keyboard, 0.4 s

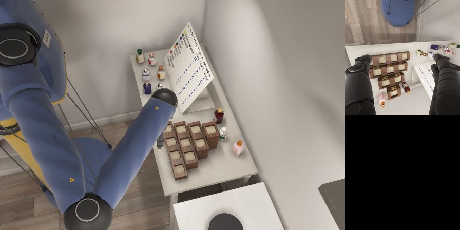R -59 1188 739, -13 93 34, -15 -36 92, 152, tips 0 -92 177, 15 90 178, -15 90 178. Base. Camera 1456, 1 83 55, 100 -1 0

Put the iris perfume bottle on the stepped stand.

> a1 r4 w24 k3 q1
